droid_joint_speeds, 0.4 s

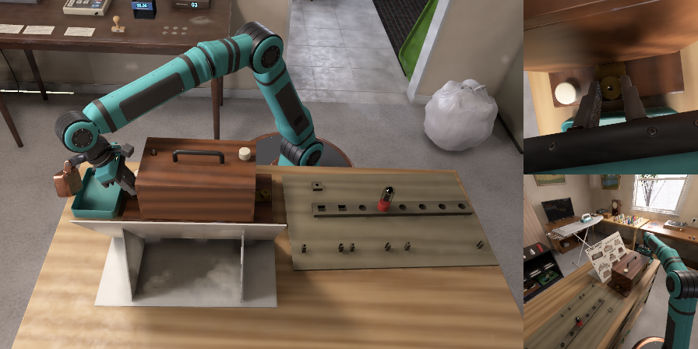R joints 58 21 78 15 103 36, 495 -581 49, 0 45 -89, 100 -5 -2, 25. Camera 1328 -368 954, -68 11 -72, 11 99 5

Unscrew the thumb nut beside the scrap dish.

[-0.14, 0.02, -0.04, -0.46, 0.10, -1.03, 0.84]
